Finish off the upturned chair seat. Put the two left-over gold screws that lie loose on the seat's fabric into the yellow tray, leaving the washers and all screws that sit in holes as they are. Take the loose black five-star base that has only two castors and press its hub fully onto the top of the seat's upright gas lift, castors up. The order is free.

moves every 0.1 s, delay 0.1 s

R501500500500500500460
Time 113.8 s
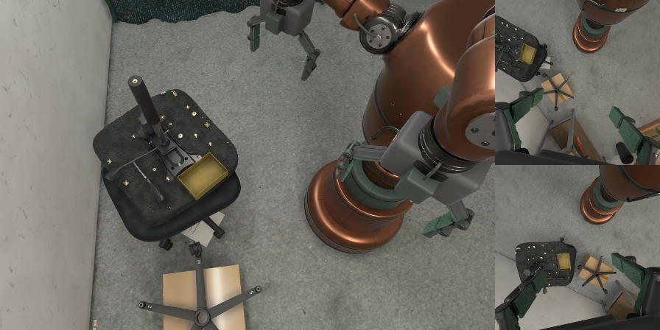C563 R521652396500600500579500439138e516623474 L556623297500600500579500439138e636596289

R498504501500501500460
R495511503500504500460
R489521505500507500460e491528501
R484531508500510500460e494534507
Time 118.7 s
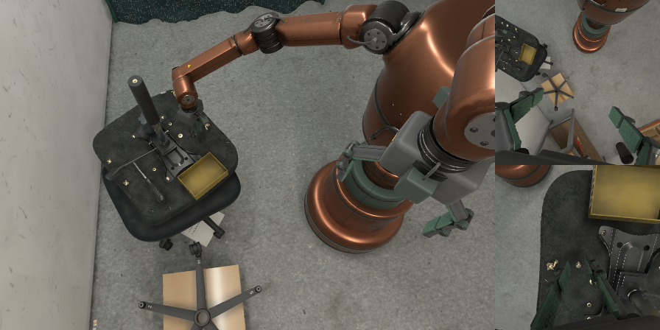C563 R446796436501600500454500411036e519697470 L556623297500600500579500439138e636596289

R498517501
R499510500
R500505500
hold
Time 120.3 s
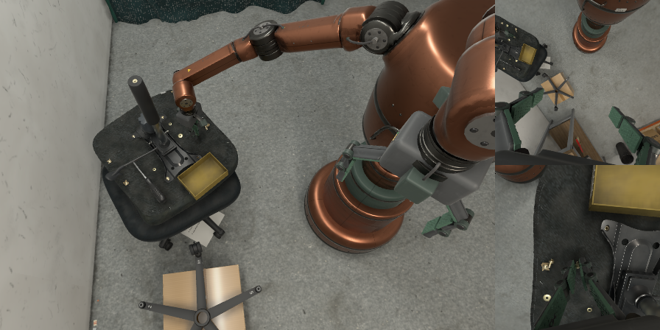C563 R445802436500600500454500411011e518700466 L556623297500600500579500439138e636596289

R501459501e501482521
R502461501
R502470500
R501484499
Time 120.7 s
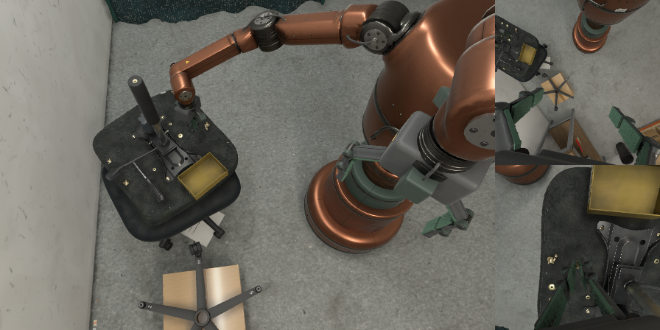C563 R445791437499600500454500411011e519695472 L556623297500600500579500439138e636596289

R500492499
hold
hold
hold
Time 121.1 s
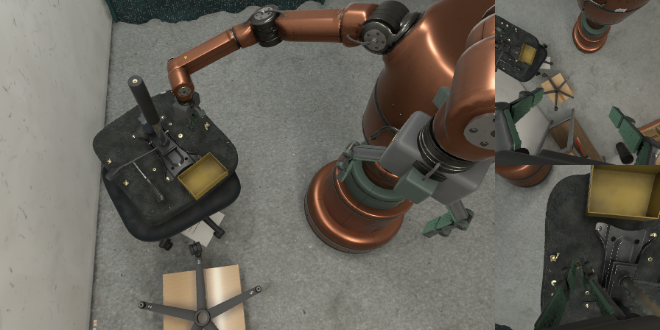C563 R445787437500600500454500411011e519693473 L556623297500600500579500439138e636596289

hold
R501500492
R502500482
R504501464
R506501448
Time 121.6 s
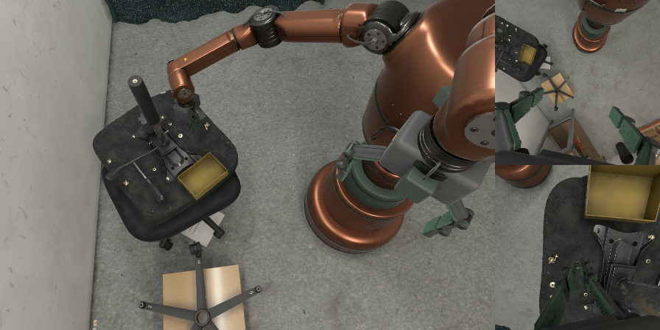C563 R445787433500600500454500411011e518693473 L556623297500600500579500439138e636596289

R507500438
R508498434
R509498433
R510498432e492513463
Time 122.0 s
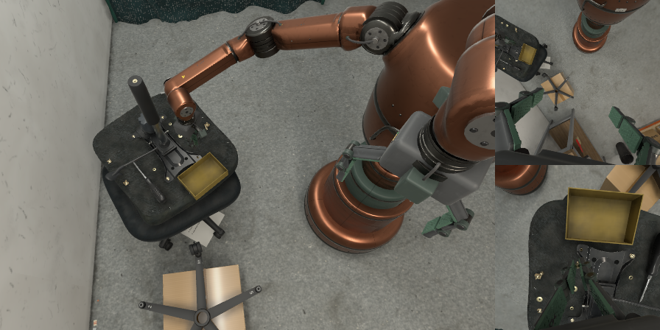C563 R448787413500600500454500411011e515695464 L556623297500600500579500439138e636596289

R510500432
R509504435
R507518449
R505531465
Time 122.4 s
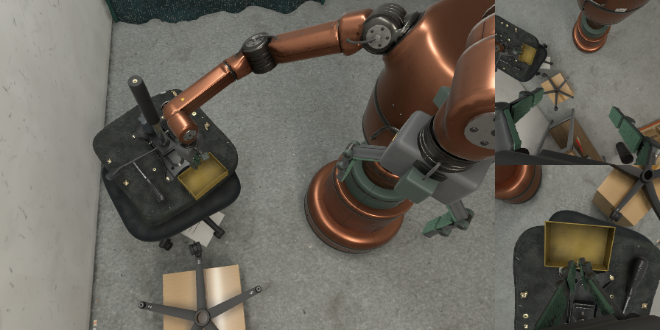C563 R451788391501600500454500411011e512700451 L556623297500600500579500439138e636596289

R503536482
R500532492499500501500
R499523498
R498515499500500501519
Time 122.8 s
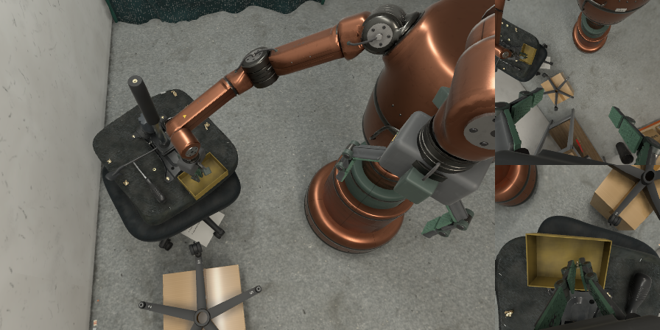C563 R452799384501600500454500411011e513704440 L556623297500600500579500439138e636596289

R499508500
R500504500
hold
hold
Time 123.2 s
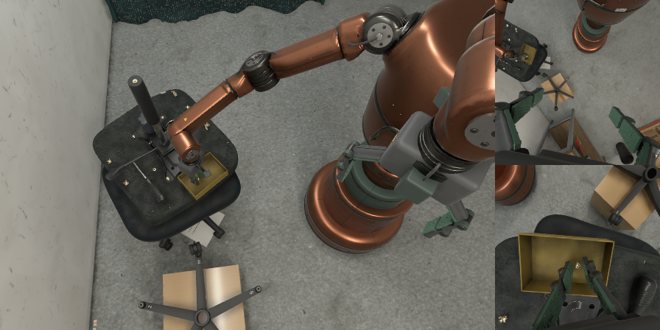C563 R451802384500600500454500411028e513706437 L556623297500600500579500439138e636596289

hold
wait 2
R500492500
R500483500
R501467504
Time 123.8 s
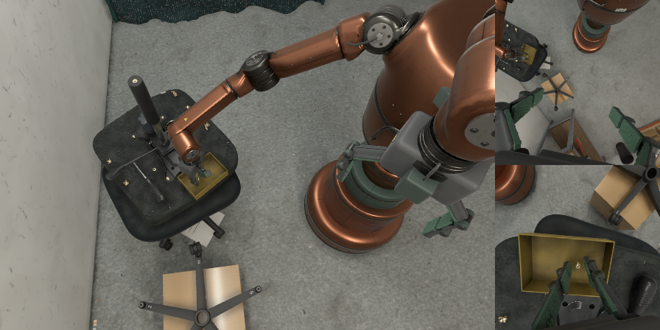C563 R451802384500600500454500411030e513706438 L556623297500600500579500439138e636596289

R503457511500501500500e498486529
R504460526500507500500
R505473540500514499500
R505487553500519499500
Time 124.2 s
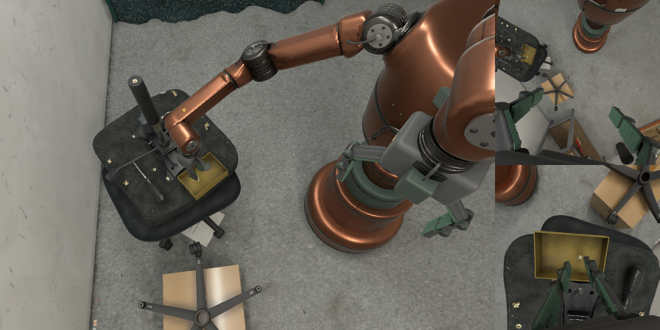C563 R452792386500600500453500412030e512701447 L556623297500600500579500439138e636596289

R505495559499521499500
R505498563499521500500
R505498564500521500500e517492545
R506498564500521500500
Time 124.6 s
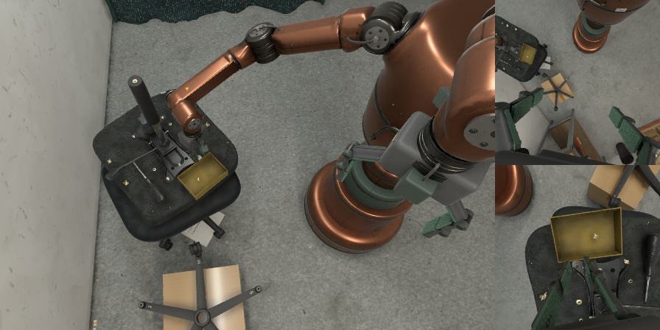C563 R453787406500600499433499425030e516698463 L556623297500600500579500439138e636596289

R507499564500521499500
R507500565500521499500
R505502563500521499500
R503509554500518500500
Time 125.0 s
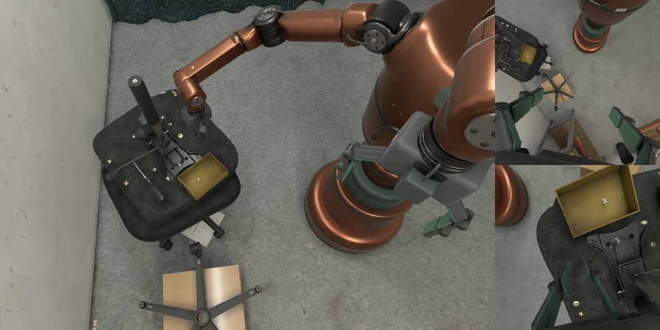C563 R455787428500600499417500444030e522694477 L556623297500600500579500439138e636596289

R502517543500515500500
R501522526
R501521513
R500514504
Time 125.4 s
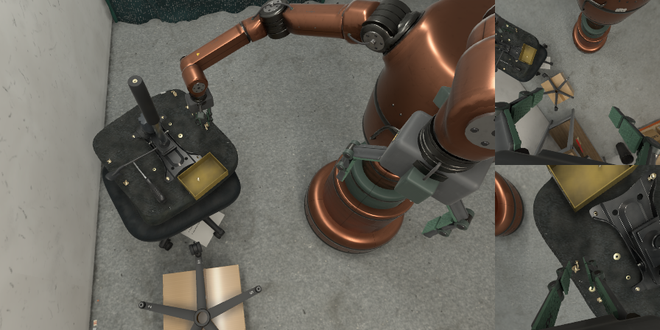C563 R456791443500600499408500460030e527694484 L556623297500600500579500439138e636596289

R501507501
R500502500501500501500
hold
hold
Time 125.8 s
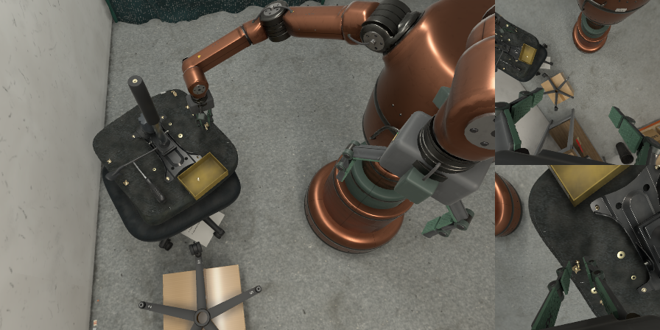C563 R456795445500600499408500461030e527696483 L556623297500600500579500439138e636596289

R500499500
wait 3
R500499500
hold
hold
R501506503e502507498
R501514505500499499500
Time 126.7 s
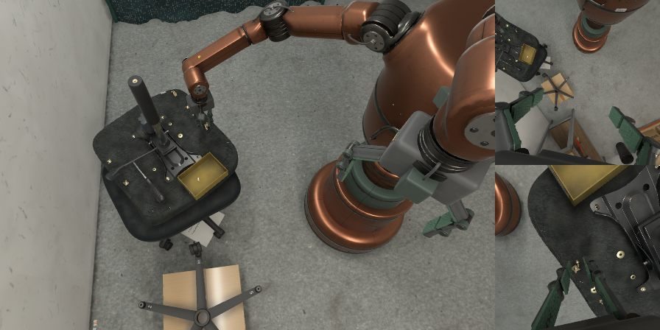C563 R456795445500600500408500461030e527695483 L556623297500600500579500439138e636596289

R501520506
R500522505
R501519503
R501515501501500501500
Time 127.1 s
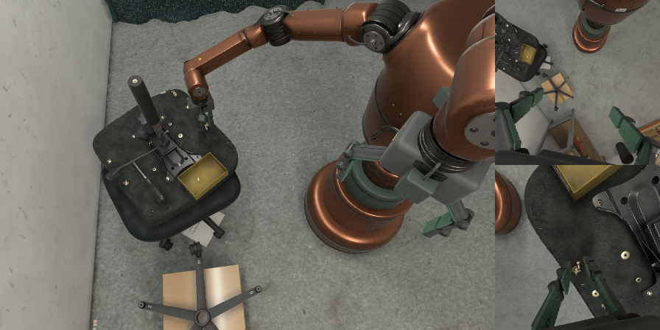C563 R456800446501600499408501460030e527699480 L556623297500600500579500439138e636596289

hold
R501504500
hold
R501500500500500500470
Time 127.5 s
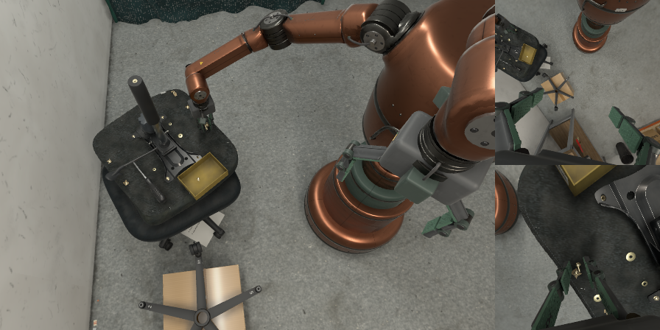C563 R456804446500600500408500460030e528701479 L556623297500600500579500439138e636596289

hold
hold
hold
hold
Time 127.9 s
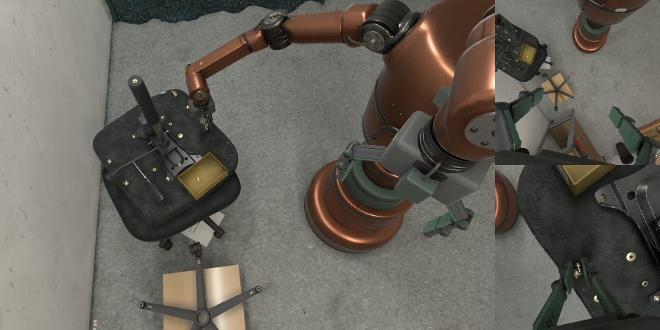C563 R456805446500600500408500460021e528701479 L556623297500600500579500439138e636596289

hold
hold
hold
R500498500
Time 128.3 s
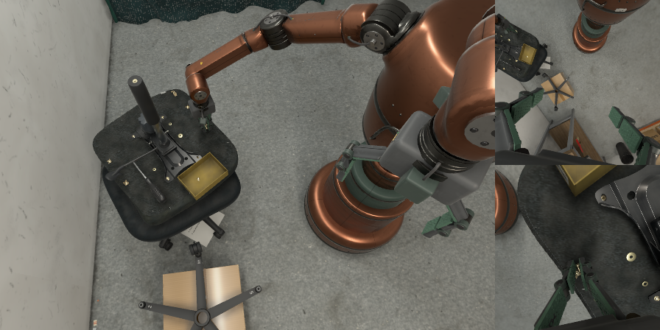C563 R456805446500600500408500460011e528701479 L556623297500600500579500439138e636596289

R500492500
R500483500
R500468500
R501457500
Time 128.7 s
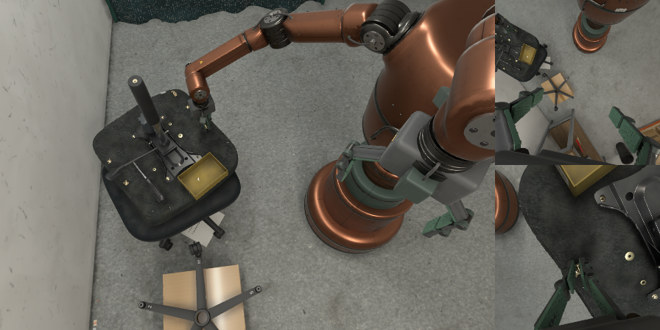C563 R456802446500600500408500460011e528700480 L556623297500600500579500439138e636596289

R501458500e500478516
R501467499
R501481499
hold
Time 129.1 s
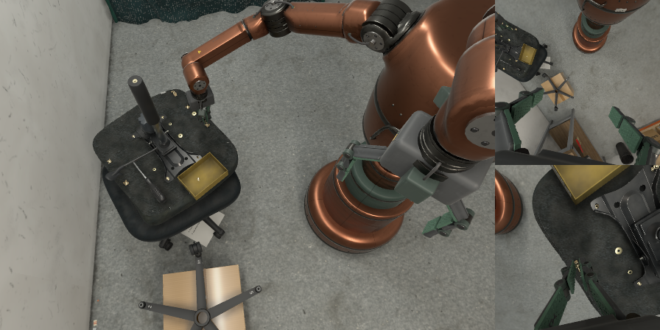C563 R456790446500600500408500460011e528693486 L556623297500600500579500439138e636596289

hold
hold
R500499492
R501499482
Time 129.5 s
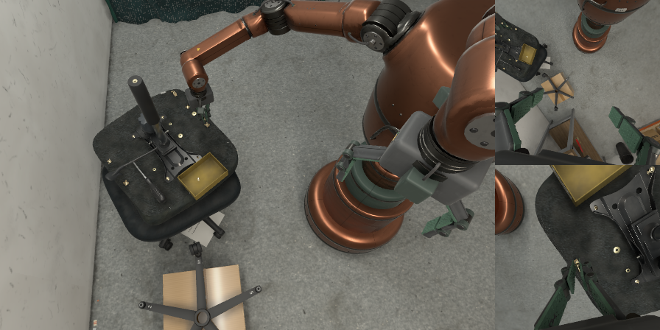C563 R456787446500600500408500460011e527691486 L556623297500600500579500439138e636596289

R502500463
R504501447
R505500434
R506499431e486516468
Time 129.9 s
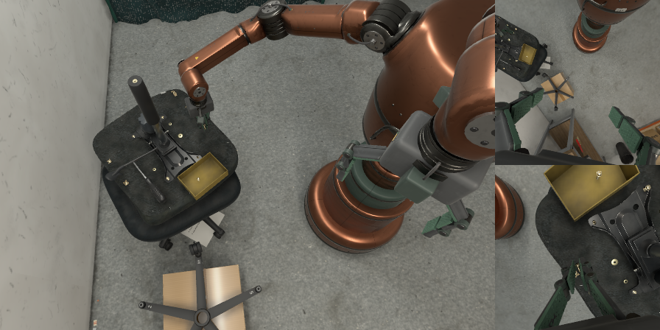C563 R457788434500600500408500460011e525693482 L556623297500600500579500439138e636596289

R507498430
R507498430
R506501431
R506507436
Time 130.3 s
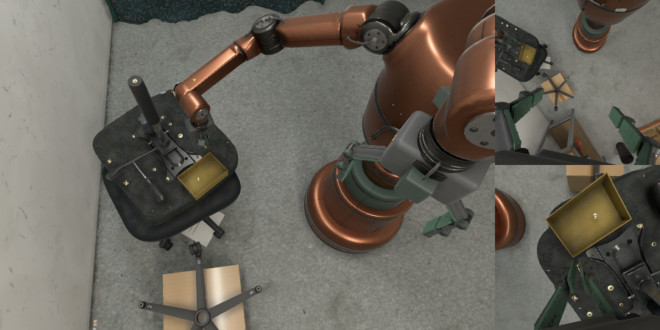C563 R459787413500600500408500460011e520698470 L556623297500600500579500439138e636596289

R504521451
R503534468
R502538484
R501534493
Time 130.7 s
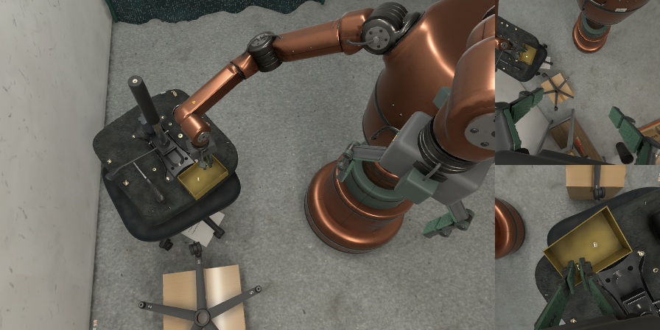C563 R461795394501600501408501460011e517704457 L556623297500600500579500439138e636596289

R500524498499500501500e506513490
R501518500500500501518
R500510500
hold
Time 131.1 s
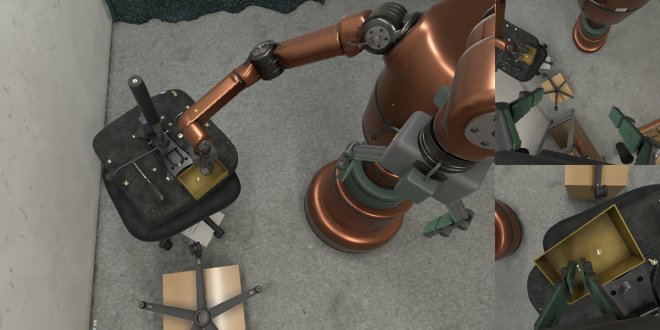C563 R461803393501600500408501460013e518709452 L556623297500600500579500439138e636596289

hold
hold
hold
hold
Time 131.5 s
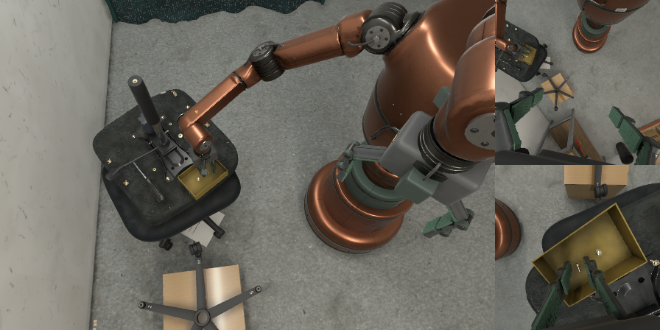C563 R460804393500600500408500460029e519709451 L556623297500600500579500439138e636596289

hold
R500491499
R500480498500501500500
R499463496500503500500
R500450492500504500540
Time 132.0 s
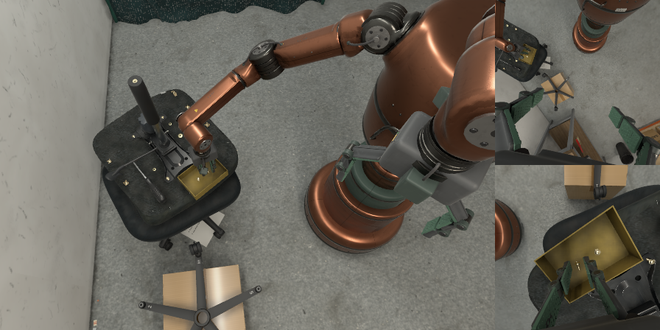C563 R460801393500600500408500461029e518708452 L556623297500600500579500439138e636596289

R503442485500505499540e490481508
R506441476500505499540e490484501
R510446465500506499540
R513453456500506499540
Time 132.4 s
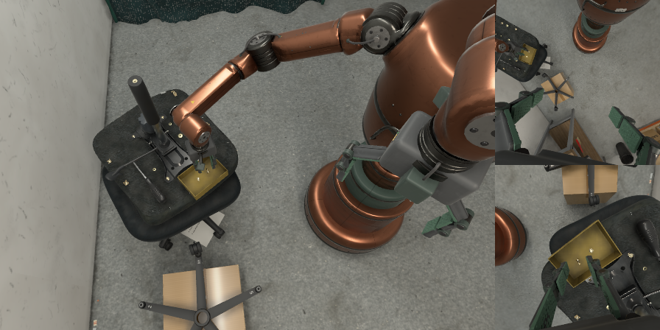C563 R461782387500600500406500466047e515702455 L556623297500600500579500439138e636596289

R515458449500507499534
R515462446500507499500
R514463444500506500500
R514463442500506500500
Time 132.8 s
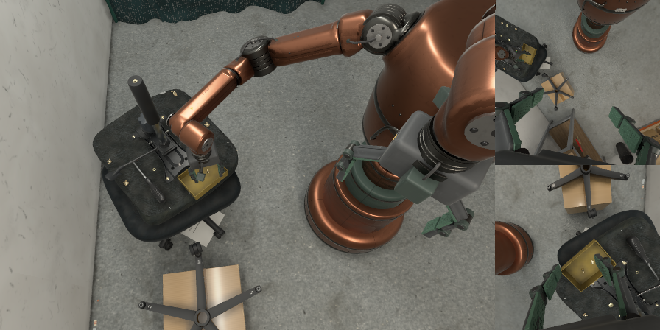C563 R466768371500600500403500474083e511699447 L556623297500600500579500439138e636596289

R515463443500506500500e491496454
R516463443500506500500e493496452
R517464444500506500500e495495451
R517464444500506500500
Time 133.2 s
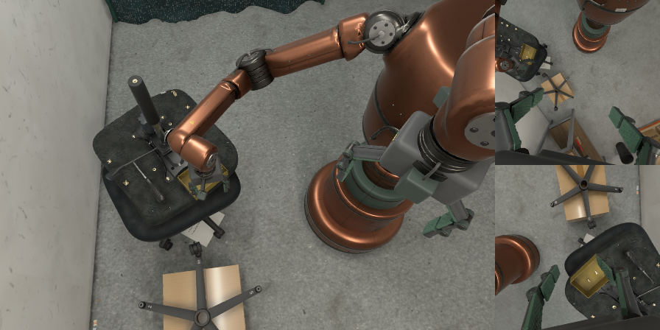C563 R471756351500600500402500481085e508698432 L556623297500600500579500439138e636596289

R516464443500506500500
R515463442500506500500e494478448
R516462442500506500500e495475448
R517462442500507500500e496470449
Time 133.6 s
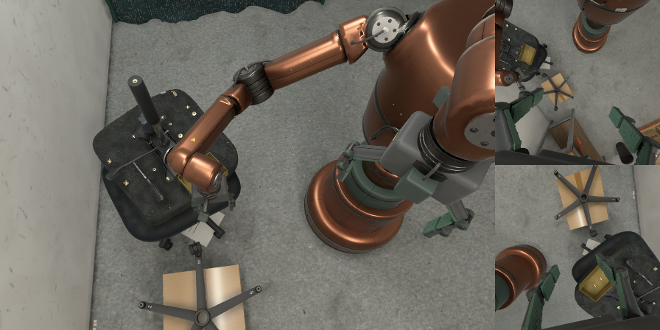C563 R477744332500600500401500488085e506694415 L556623297500600500579500439138e636596289

R517461442500507500500e500468448
R517461441499506500500
R516462443499506500500
R516465447499506500500
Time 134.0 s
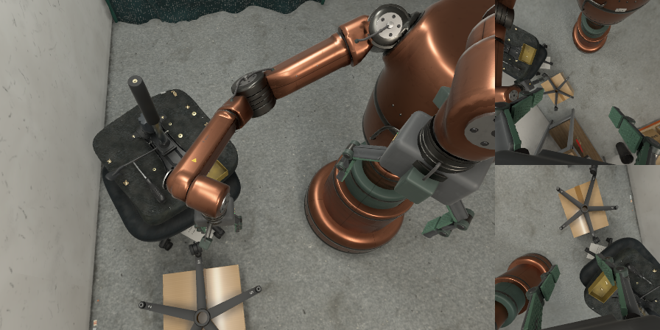C563 R482731312501600500400501496085e506683396 L556623297500600500579500439138e636596289

R513472458
R510479470500503501500
R506489484
hold
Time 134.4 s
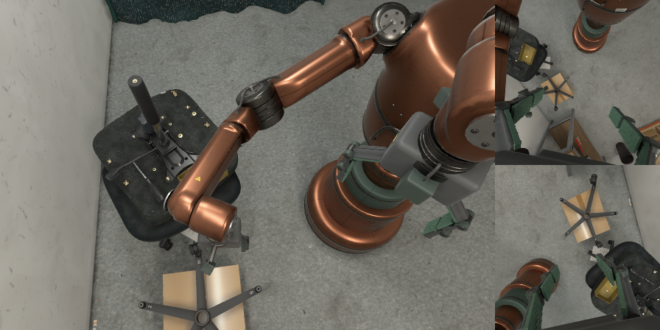C563 R487722299501600500400501501085e510675381 L556623297500600500579500439138e636596289

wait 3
R500499500
R500500500 L501500500
R499503501e498502502 L500503500e500503499
R499507501e496505503 L500507500e499507498
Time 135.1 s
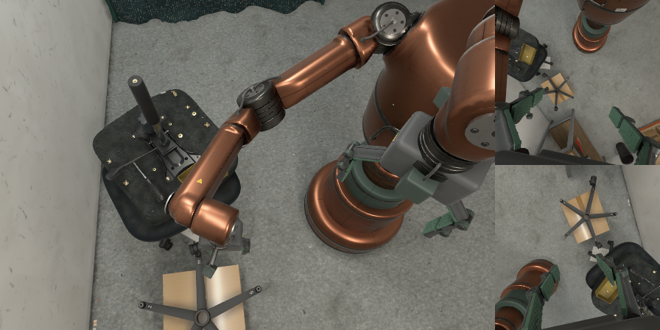C563 R487721298500600500400500501085e510674379 L556623297500600500579500439138e636596289

R499512501e494508504 L500512500e499513497
R500517500e493512503 L500516500e499517496
R500521500e492517503 L500520499e499521495
R500524500e492522503 L500524500e498525494
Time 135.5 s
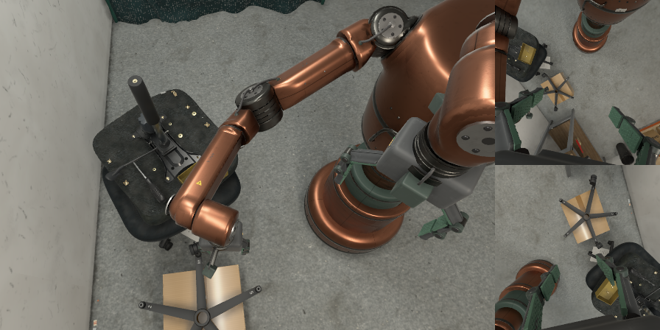C563 R487724298500600500400500501085e509676380 L556626297500600500579500439138e636600288

R500528500e492525502 L500528500e498528492
R500532500e492527503 L500532500e499530490
R500533500e492528503 L500533499e499530489
R501532500500500499500e492528502 L500531499e498529490
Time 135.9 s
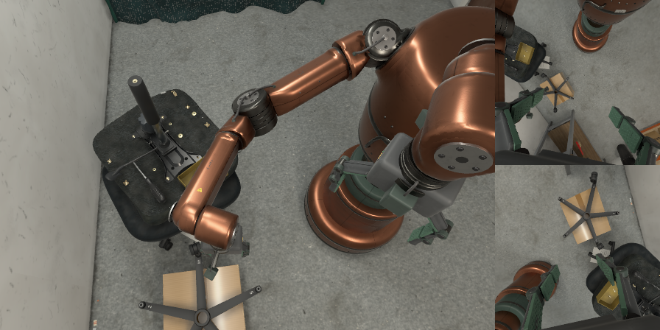C563 R487734298500600500400500501085e506684381 L555636297500600500579500439138e635609286

R500528500e492527502 L500528499e498528491
R500527501e492526501 L500527500e497527491
R500525501e492525501 L501525500501500499500e497526492
R500524500e492525501 L501524500e497525492
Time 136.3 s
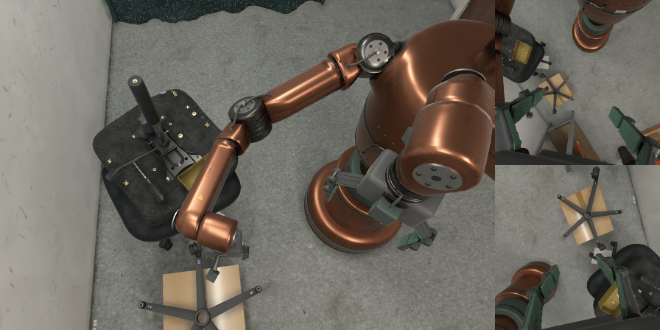C563 R487744298501600500400501501085e503693382 L555645296500600500579500439138e635619282

R500523500e492525501 L501523499e497524492
R501524500e492525500 L500524500e498524492
R501524500e492524500 L500524500e498525491
R500524500e492524500 L500524500e498525491
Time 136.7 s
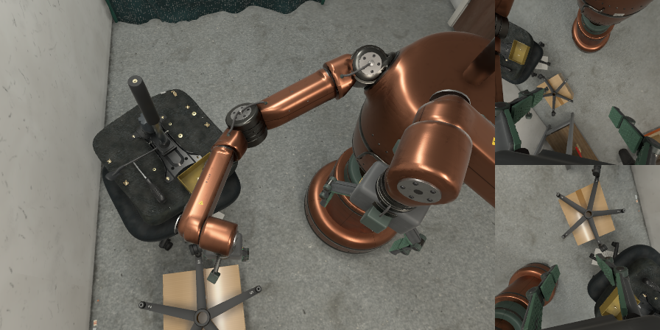C563 R487753298501600500400501501085e501702382 L555654296501600501579500439138e634627279

R500522500e491524500 L500523500e497524492
R500525500e491526500 L500525500e497526491
R500526500e491527500 L500525500e497526490
R500527501e491526500 L500526500e497527490
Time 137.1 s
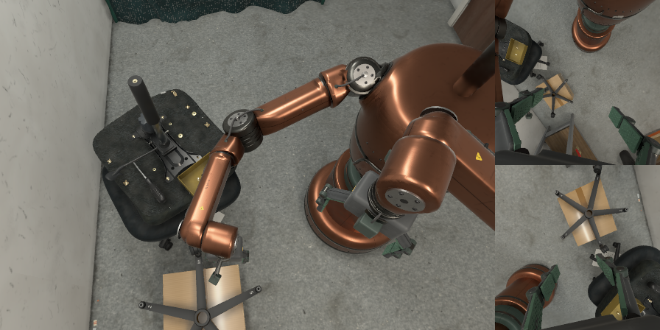C563 R487761298501600500400501501085e498710382 L555663296501600501579500439138e633635277

R501524500e491525500 L500524500e497525490
R501523500e491525500 L501524500e497525490
R500523500e491525499 L501523500e497525490
R500525500e491526499 L501525500e496526490
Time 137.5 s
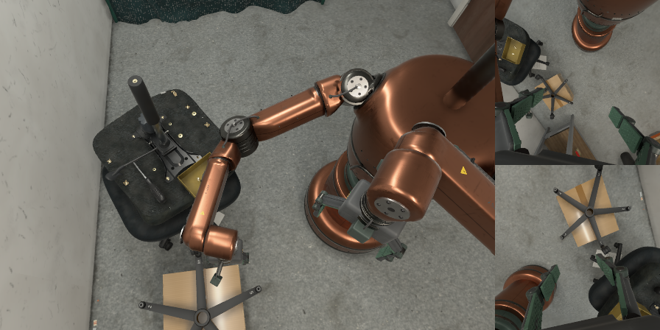C563 R487770298501600500400501501085e495719383 L555671296501600501579500439138e632644273

R500525500e491526499 L500525500e496526490
R500525501e491526500 L500525500e496525490
R501522501e491524499 L500522500e496524491
R501522501e491524499 L501522500e496524491
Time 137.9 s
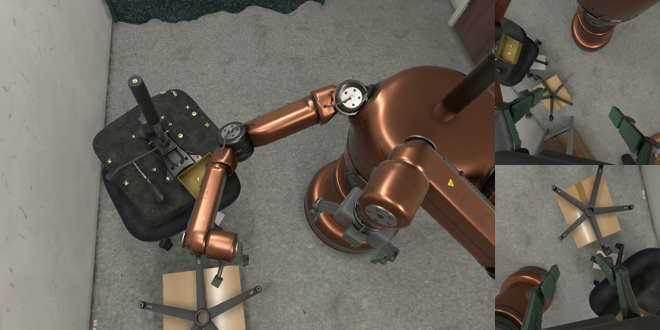C563 R486779298501600500400501501085e492728383 L555680296501600501579500439138e631653270

R500523500e491524499 L501523500e495524490
R500524500e491525499 L500523501e495524490
R500523500e491524498 L500523500e495524490
R501523500e491524499 L500524500e495525490
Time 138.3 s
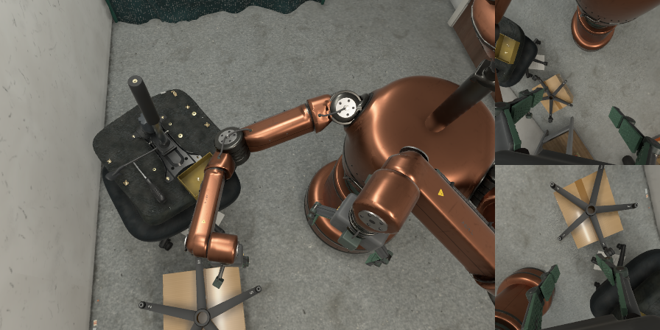C563 R486787298501600500400501501085e489736383 L555687296501600501579500439138e629661266

R501523500e491524499 L501523500e495524490
R501523500e491524498 L501522500e495524490
R500522501e490524499 L501522501e495524490
R500523501e490525499 L501524501e495525490
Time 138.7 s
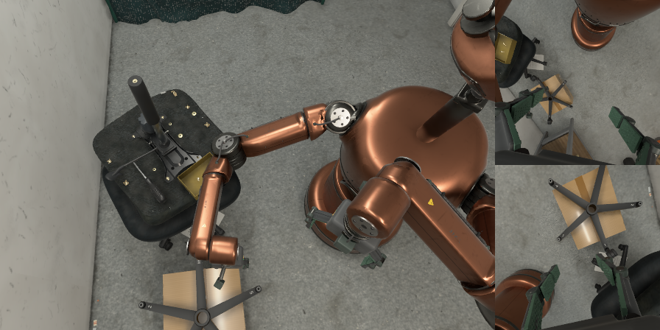C563 R487794298501600500400501501085e486744383 L555695296501600501579500439138e628669263

R500525500e490526498 L501525501e494526489
R500525500e490526498 L501525501e494526489
R500525500e490526498 L501525501e494526489
R501524501e490526499 L501525501e494526489
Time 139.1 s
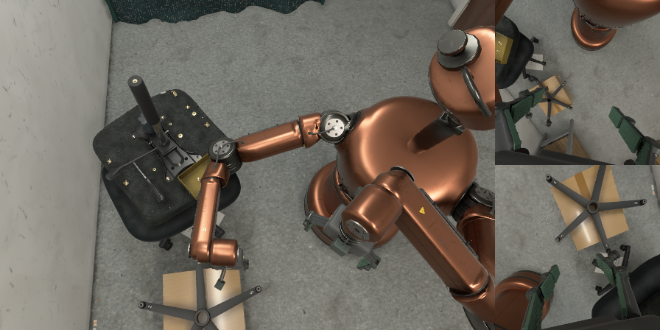C563 R487803298501600500400501501085e482753383 L555704296501600501579500439138e626677259

R501524501e490525499 L501524501e494526490
R501522500e490524498 L501522501500500500500e493525490
R500517500e490522498 L502518502e493523492
R500513500e491518498 L502514502e494519494
